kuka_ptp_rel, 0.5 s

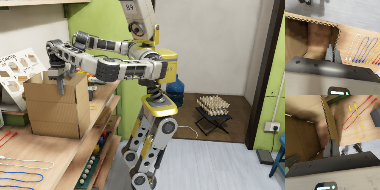R joints 98 19 -77 102 80 -104 107, 447 -35 283, 34 -5 -94, -43 -89 -11, 3. L joints 100 32 -85 82 98 -102 -154, 495 155 261, -2 1 -100, 43 91 0, 3. Torso joints 429. Base. Camera 433 1251 675, -27 -88 -38, -96 28 1

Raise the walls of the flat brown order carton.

R: PTP_REL {A1 0.10, A2 4.80, A3 -0.04, A4 3.59, A5 0.98, A6 -0.82, A7 2.36}
R: GRIP(0.0)
L: PTP_REL {A1 -0.42, A2 -6.01, A3 0.30, A4 -4.77, A5 -0.67, A6 0.15, A7 -2.62}
L: GRIP(0.4)
SET_torso({t1 0.9})
SET_base({forward -0.1, left 0.1, turn_left 3.09})
